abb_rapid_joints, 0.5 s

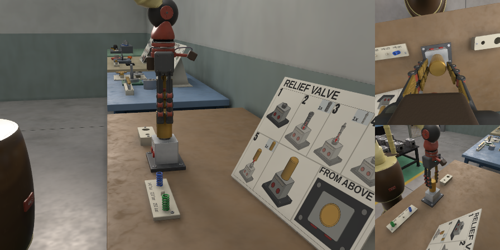R joints -16 12 27 97 1 44 -168, 552 150 1001, -1 1 -100, -5 100 1, 54. Torso joints 255. Camera 554 -854 1250, 6 96 -27, 100 -6 0
MoveAbsJ [-15.5,12.4,27.0,96.9,1.2,43.5,-168.3], vmax, fine, tool0;
g_MoveTo 53.6;
Set_torso [255.0];

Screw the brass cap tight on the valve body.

MoveAbsJ [-15.5,12.4,27.0,96.9,1.2,43.5,-168.2], vmax, fine, tool0;
g_MoveTo 38.6;
